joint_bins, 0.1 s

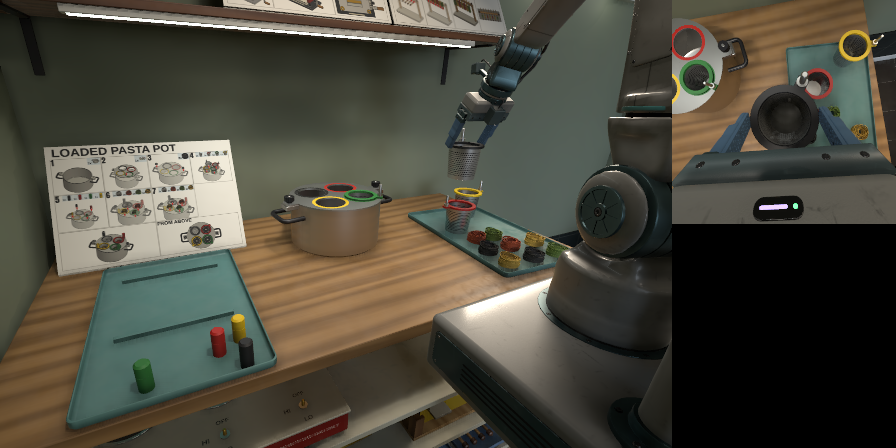R joints 21 5 -2 120 17 30 -31, 513 -155 1174, 46 -4 -89, -8 -100 0, 89. Torso joints 615. Base. Camera -141 531 1308, 83 -42 -38, -44 -90 2

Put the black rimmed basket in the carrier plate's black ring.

126 125 131 130 133 131 116 183 128 128 128 128
